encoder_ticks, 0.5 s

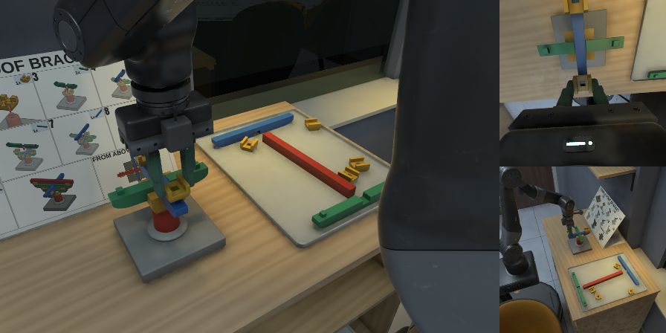R joints -20 24 101 0 55 20, 454 75 169, 0 0 -100, 0 -100 0, 33. Torso joints 405. Base. Camera 49 217 488, 68 -46 -57, -55 -84 2
1819,2319,3196,2048,2678,2278,33,405,0,0,2048

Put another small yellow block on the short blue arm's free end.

1819,2329,3202,2048,2663,2277,23,405,0,0,2048
